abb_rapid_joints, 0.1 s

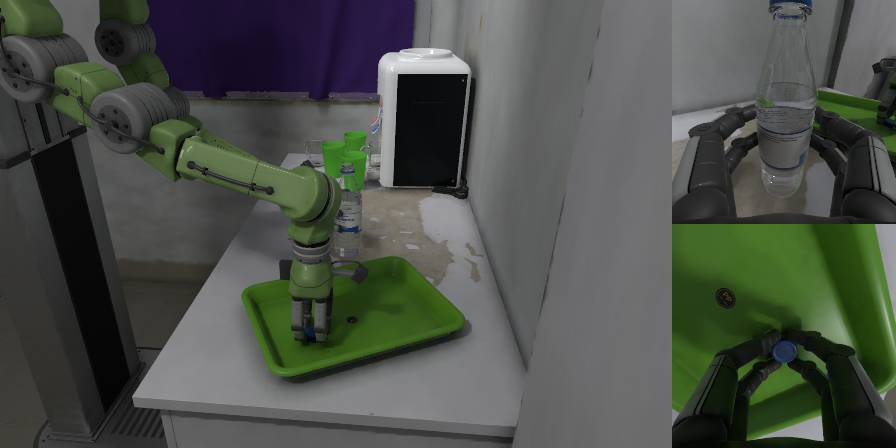R joints 11 12 41 25 152 93 -127, 554 -292 18, 0 0 -100, -4 -100 0, 7, tips 19 -10 147, 18 12 147, -18 11 147, -18 -11 147. L joints -8 -13 26 50 138 -37 -36, 583 25 95, 84 -53 -9, -53 -85 0, 52, tips 18 35 146, 18 -33 146, -18 -34 146, -18 34 146. Torso joints 770. Camera 670 -963 551, -10 89 -43, 99 11 -1
T_ROB_R: MoveAbsJ [11.3,12.0,41.4,24.6,152.1,93.3,-127.2], vmax, fine, tool0;
T_ROB_R: g_MoveTo 6.7;
T_ROB_R: Set_thumb [18.8,-10.4,147.1];
T_ROB_R: Set_index [18.4,12.4,147.1];
T_ROB_R: Set_middle [-18.4,11.1,146.6];
T_ROB_R: Set_ring [-18.4,-10.5,146.7];
T_ROB_L: MoveAbsJ [-7.8,-13.2,26.3,50.3,138.2,-36.7,-36.0], vmax, fine, tool0;
T_ROB_L: g_MoveTo 52.5;
T_ROB_L: Set_thumb [18.4,35.3,145.9];
T_ROB_L: Set_index [18.4,-33.2,146.2];
T_ROB_L: Set_middle [-18.4,-33.9,146.0];
T_ROB_L: Set_ring [-18.4,34.4,146.1];
Set_torso [769.5];

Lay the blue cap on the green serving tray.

T_ROB_R: g_MoveTo 3.3;
T_ROB_R: Set_thumb [18.8,-9.4,147.1];
T_ROB_R: Set_index [18.4,11.4,147.1];
T_ROB_R: Set_middle [-18.4,10.1,146.6];
T_ROB_R: Set_ring [-18.4,-10.5,145.7];
T_ROB_L: MoveAbsJ [-7.9,-13.1,26.2,50.3,138.4,-36.8,-36.2], vmax, fine, tool0;
T_ROB_L: g_MoveTo 37.9;
T_ROB_L: Set_thumb [18.4,13.5,140.2];
T_ROB_L: Set_index [18.4,-2.5,136.9];
T_ROB_L: Set_middle [-18.4,-3.2,136.8];
T_ROB_L: Set_ring [-18.4,2.2,136.1];
